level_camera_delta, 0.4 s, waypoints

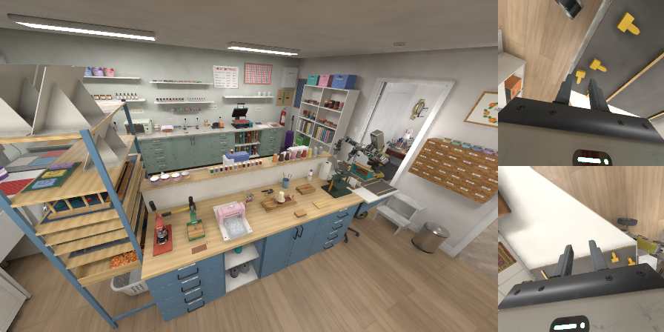R 1442 1082 2418, -4 100 4, 94 3 33, 30. L 1626 1134 2322, -11 98 13, -78 0 -63, 30. Base. Camera 1199, 2 49 87, 100 -5 0

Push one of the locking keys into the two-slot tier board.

R500500500 L495540505500501500500 B500500500
